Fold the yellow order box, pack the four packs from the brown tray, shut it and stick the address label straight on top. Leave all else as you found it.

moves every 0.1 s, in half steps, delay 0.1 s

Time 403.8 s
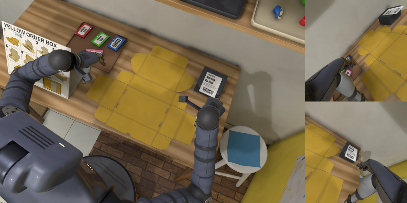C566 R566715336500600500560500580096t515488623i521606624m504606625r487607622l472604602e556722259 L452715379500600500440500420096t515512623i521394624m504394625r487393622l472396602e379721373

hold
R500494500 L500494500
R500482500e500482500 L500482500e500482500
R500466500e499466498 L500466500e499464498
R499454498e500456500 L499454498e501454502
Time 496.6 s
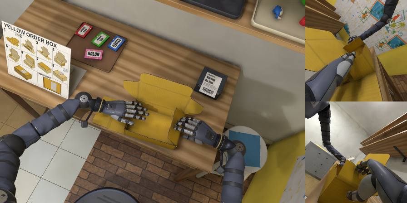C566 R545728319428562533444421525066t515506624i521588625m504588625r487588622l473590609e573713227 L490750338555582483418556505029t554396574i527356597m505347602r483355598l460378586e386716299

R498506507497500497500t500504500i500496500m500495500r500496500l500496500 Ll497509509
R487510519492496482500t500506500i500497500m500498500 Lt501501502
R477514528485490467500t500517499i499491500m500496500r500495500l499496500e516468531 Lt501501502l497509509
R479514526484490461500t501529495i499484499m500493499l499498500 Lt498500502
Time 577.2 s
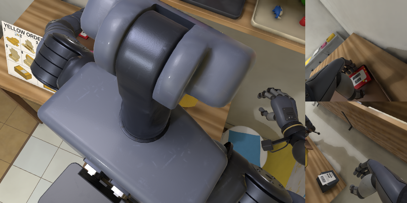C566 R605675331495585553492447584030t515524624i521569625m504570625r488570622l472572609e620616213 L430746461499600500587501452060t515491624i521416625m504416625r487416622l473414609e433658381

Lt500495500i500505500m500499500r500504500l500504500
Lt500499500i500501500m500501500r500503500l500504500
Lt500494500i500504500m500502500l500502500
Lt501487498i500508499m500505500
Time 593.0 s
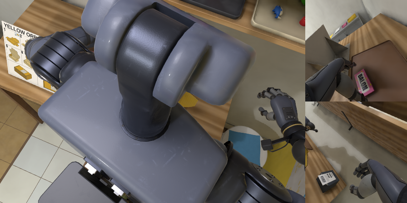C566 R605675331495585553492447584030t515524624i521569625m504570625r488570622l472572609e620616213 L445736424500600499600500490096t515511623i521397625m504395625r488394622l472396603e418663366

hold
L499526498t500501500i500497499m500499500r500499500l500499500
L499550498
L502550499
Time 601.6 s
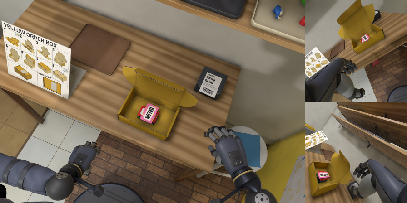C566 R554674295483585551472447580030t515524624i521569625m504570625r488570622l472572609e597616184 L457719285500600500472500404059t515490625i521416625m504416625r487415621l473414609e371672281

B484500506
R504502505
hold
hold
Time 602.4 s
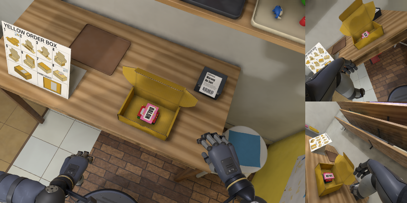C566 R550675291482585550470447579030t515524624i521569625m504570625r488570622l472572609e595616180 L453719278500600500474500403059t515490625i521416625m504416625r487415621l473414609e367672272

hold
hold
R500504500 L500504500
R499512498e500514500 L499512498e500514500
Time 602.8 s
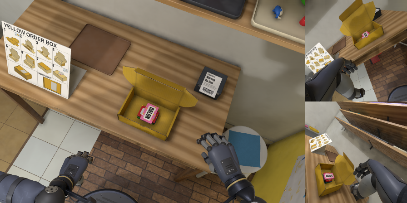C566 R550675291482585550470447579030t515524624i521569625m504570625r488570622l472572609e595616180 L453719278500600500474500403059t515490625i521416625m504416625r487415621l473414609e367672272

R499524498e500526500 L499524498e500526500
R500534500e500534500 L500534500e500536500
R501542502e500542500 L501542502e500540500
R501550502e500550500 L501550502e499542498
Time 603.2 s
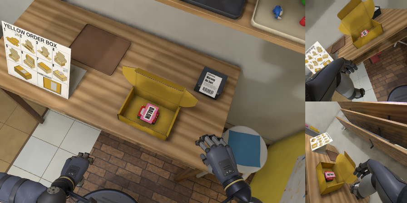C566 R550680291482585550470447579030t515524624i521569625m504570625r488570622l472572609e595621180 L453724278500600500474500403059t515490625i521416625m504416625r487415621l473414609e367677271

R499550498e500546500 L500548500e499540498
R499542498e500540500 L499542498e500540500
R500538500e500540500 L499540498e500540500
R500540500e500540500 L500540500e500540500
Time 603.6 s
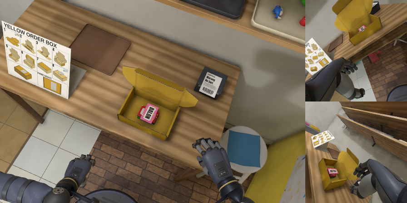C566 R550690291482585550470447579030t515524624i521569625m504570625r488570622l472572609e595632181 L453735278500600500474500403059t515490625i521416625m504416625r487415621l473414609e367686271

R500540500e500538500 L500538500e500540500
R500540500e500540500 L500538500e500540500
R500536500e499538498 L500538500e500540500
R499538498e500538500 L500540500e500540500
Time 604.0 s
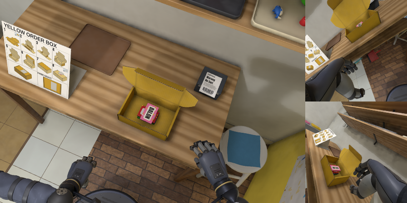C566 R550699291482585550470447579030t515524624i521569625m504570625r488570622l472572609e594641181 L453744278500600500474500403059t515490625i521416625m504416625r487415621l473414609e367695271

R499540498e500540500 L500540500e500540500
R500540500e500542500 L500540500e500540500
R500540500e500540500 L500540500e500540500
R500538500e500538500 L500538500e500540500
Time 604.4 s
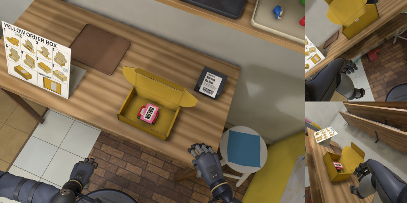C566 R550708291482585550470447579030t515524624i521569625m504570625r488570622l472572609e594650181 L453753278500600500474500403059t515490625i521416625m504416625r487415621l473414609e367704271

R500538500e500538500 L500538500e500540500
R500540500e500540500 L498540501e500540500
R500542500e500542500 L498540501e500540500
R500540500e500540500 L500538500e500540500
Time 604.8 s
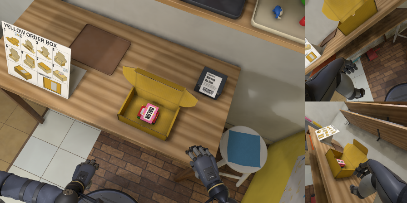C566 R550717291482585550470447579030t515524624i521569625m504570625r488570622l472572609e595658181 L453762278500600500474500403059t515490625i521416625m504416625r487415621l473414609e367713271

R500532500e500534500 L500532500e501540502
R500522500e501526498 L500522500e501536502
R500510500 L500512500e501520502
hold
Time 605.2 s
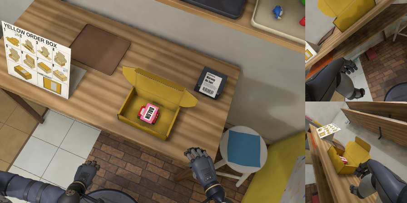C566 R550724291482585550470447579030t515524624i521569625m504570625r488570622l472572609e595666180 L453769278500600500474500403059t515490625i521416625m504416625r487415621l473414609e367722271

hold
hold
R501500502501502502500t500499500i500501500r500501500 L500496506500502500500i500501500m500501500r500501500
R502490514498508509500 L504476534500510500500t500498500i500502500l500501500
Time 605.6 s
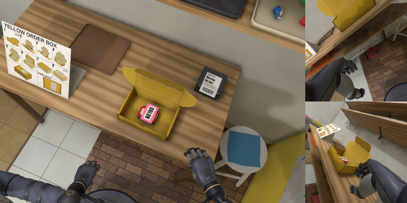C566 R550724291482585550470447579030t515524624i521569625m504570625r488570622l472572609e595666180 L453769278500600500474500403059t515490625i521416625m504416625r487415621l473414609e367722272

R506480525497516518500m500501500l500501500 L509456566500520500500t500493500i500504500m500502500r500503500l500502500
R508474533496520522500 L514446581500524500500t500499500i500501500m500501500
R508476533494520523500t500499500i500501500r500501500l500502500 L515442585500524500500t500493499i500504500m500503499r500503500l500503500e492450565
R509476531496520522500m500501500 L519436584500524500500t500500499i500501500m500502500e495446566
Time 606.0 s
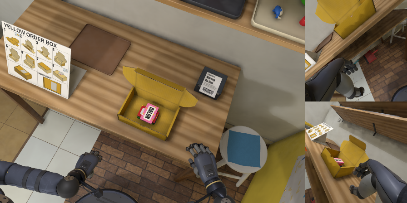C566 R551721296477583551485446583032t515524624i521570625m504570625r487571622l472573609e595667183 L455761291500600500462500407053t515486625i521419625m504417625r487417622l473415609e365716281

R511474530496520522500t501498500i500501500m500501500r500502500 L518432582502524499500t500495499i500503500r500502500l499502500
R511476530496520522500i500501500r500501500 L510432581503524497500t500501500i500501500m500502500
R511474530496520522500i500501500m500501500r500501500l500501500 L502432577505522494500m500501500r500502500l500501500
R509474531496522522500i500501500m500501500 L496426570508520493500m500502500
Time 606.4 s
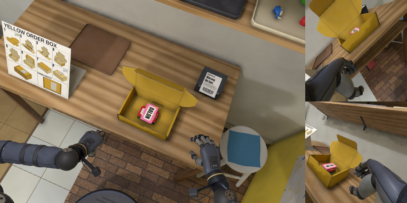C566 R553715303471581552507448585034t515522624i521571625m504572625r487572622l472574609e596667187 L459746309501600501446501416048t515483624i521421625m504420625r487420622l472418609e364704293

R511476530496522522500t500499500i500502500m500502500r500501500l500502500 L495418566512518490500m500500501l500501500
R511474530496520522500i500501500 L494414564511518488500t500495500i500503500m500501500r500501500
R511474530496520522500t500498501i500501500r500502500 L494414564511518488500t500500501i500501500r500501500l500501500
R511474530498520521500i500501500 L493418567508512485500t500496500i500502500m500502499
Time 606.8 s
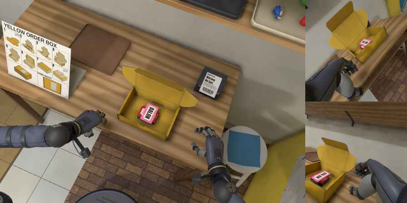C566 R555709310466577554529454584037t515521624i521573625m504573625r487573622l472576609e597668191 L458728324508599508434511426048t515484624i521422625m504421626r487421622l472419609e357691297

R509472531498520521500m500501500l500501500 L496424570504506480500t500501500m500501500r500501500l500501500
R508472533496520522500t500499500i500501500e503500530 L505436574495494470500m500501500
R507474536496520522500i500501500m500502500r500501500l500502500 L512448574485482463500e504490507
R508474535496520522500i500501500m500501500 L516458573478474461500e509500510
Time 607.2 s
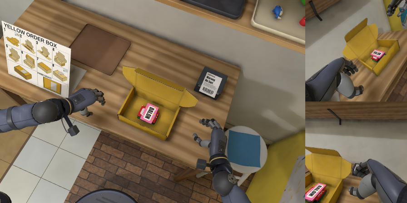C566 R557703317461572558549463579040t515519625i521574625m504574625r487575622l472577609e597669197 L459711340524597510434523428045t515483624i521423625m504422625r487422622l473420609e353682298

R508474535496520522500t500499500i500502500m500501500r500502500 L518466572477472459500m500501500l500501500
R509478537496520522500i500501500r500501500 L517472570477472459500
R508484539496520520500t500499500i500501500m500501500r500501500l500501500 L516472568477472459500
R504494547497518518500 L516468568477472459500
